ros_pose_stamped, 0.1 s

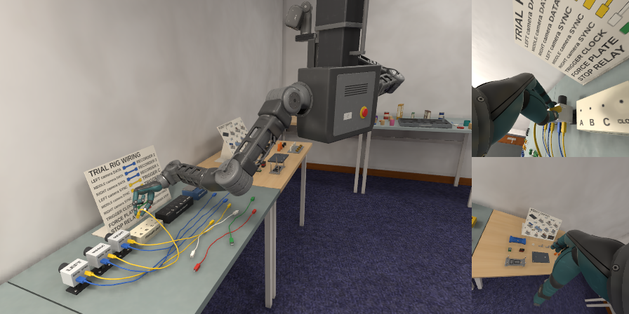R 399 -352 552, 0 0 -100, 100 0 0, 96, tips 15 -12 123, 21 106 124, 4 106 125, -13 107 122. L 380 714 133, -34 51 -79, -53 -80 -29, 2, tips 17 -34 124, 16 -56 126, 7 -45 63, -10 -43 56. Base. Camera -694 1004 681, 77 -56 -30, -60 -80 -4
right_pose: {position: {x: 0.3990, y: -0.3523, z: 0.5517}, orientation: {x: -0.707, y: -0.707, z: 0.000, w: 0.000}}
right_gripper: {position: 0.0960}
right_thumb: {thumb_x: 0.0149, thumb_y: -0.0121, thumb_z: 0.1231}
right_index: {index_x: 0.0211, index_y: 0.1057, index_z: 0.1242}
right_middle: {middle_x: 0.0039, middle_y: 0.1063, middle_z: 0.1253}
right_ring: {ring_x: -0.0125, ring_y: 0.1067, ring_z: 0.1216}
left_pose: {position: {x: 0.3796, y: 0.7141, z: 0.1325}, orientation: {x: -0.917, y: 0.232, z: 0.238, w: 0.219}}
left_gripper: {position: 0.0019}
left_thumb: {thumb_x: 0.0173, thumb_y: -0.0338, thumb_z: 0.1243}
left_index: {index_x: 0.0161, index_y: -0.0563, index_z: 0.1257}
left_middle: {middle_x: 0.0067, middle_y: -0.0451, middle_z: 0.0628}
left_ring: {ring_x: -0.0099, ring_y: -0.0430, ring_z: 0.0562}
base: {forward: 0.0000, left: 0.0000, turn_left: 0.000}

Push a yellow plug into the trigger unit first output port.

right_pose: {position: {x: 0.3988, y: -0.3521, z: 0.5515}, orientation: {x: -0.707, y: -0.707, z: 0.000, w: 0.000}}
left_pose: {position: {x: 0.3853, y: 0.7183, z: 0.1350}, orientation: {x: -0.889, y: 0.302, z: 0.275, w: 0.208}}
left_gripper: {position: 0.0000}
left_thumb: {thumb_x: 0.0182, thumb_y: -0.0419, thumb_z: 0.1223}
left_index: {index_x: 0.0172, index_y: -0.0474, index_z: 0.1233}
left_middle: {middle_x: 0.0066, middle_y: -0.0451, middle_z: 0.0631}
left_ring: {ring_x: -0.0098, ring_y: -0.0421, ring_z: 0.0558}
